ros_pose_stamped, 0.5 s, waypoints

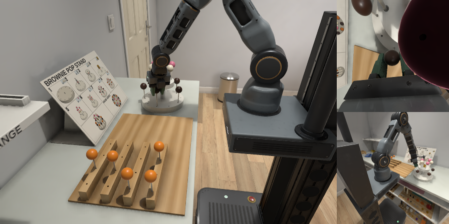R 481 -140 118, 16 -27 -95, -88 -47 -2, 32. Base. Camera 295 760 539, 13 -85 -50, -99 -14 -1
pose: {position: {x: 0.4808, y: -0.1397, z: 0.1175}, orientation: {x: 0.846, y: -0.508, z: 0.143, w: 0.076}}
gripper: {position: 0.0324}
base: {forward: 0.0000, left: 0.0000, turn_left: 0.000}

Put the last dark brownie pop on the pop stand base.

pose: {position: {x: 0.4791, y: -0.1372, z: 0.1048}, orientation: {x: 0.846, y: -0.507, z: 0.148, w: 0.077}}
gripper: {position: 0.0286}
